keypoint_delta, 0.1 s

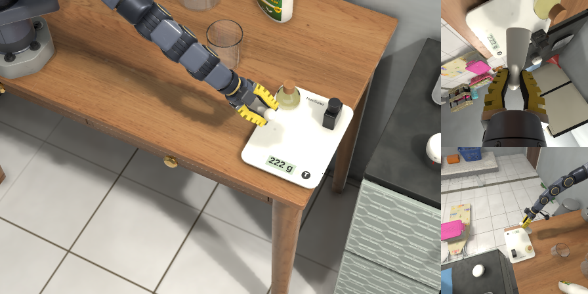R 45 1130 805, 63 78 -4, 61 -46 65, 14. Camera 1288, -3 84 54, 100 3 0

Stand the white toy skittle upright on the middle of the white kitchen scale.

R502504505524482500510490497
